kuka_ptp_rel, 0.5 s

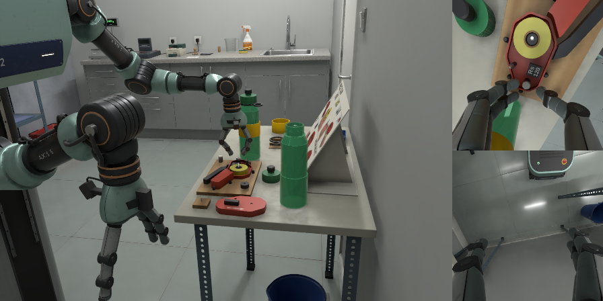R joints 27 0 88 0 -115 -90, 544 -237 164, 0 0 -100, 0 100 0, 126, tips 0 -75 146, 12 74 147, -12 74 147. L joints 4 42 84 41 -86 20, 442 506 67, 5 3 -100, -91 -42 -6, 26, tips 0 22 145, 12 -21 147, -12 -21 147. Torso joints 835. Base. Camera 884 -638 536, -36 86 -36, 93 37 -5

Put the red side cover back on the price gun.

L: PTP_REL {A1 -0.22, A2 0.56, A3 1.56, A4 0.51, A5 -0.99, A6 0.99}
L: GRIP(31.1)
L: SET_thumb({thumb_x 0.0, thumb_y 3.3, thumb_z 0.1})
L: SET_index({index_x 0.0, index_y -2.4, index_z 0.1})
L: SET_middle({middle_x 0.0, middle_y -2.1, middle_z 0.0})
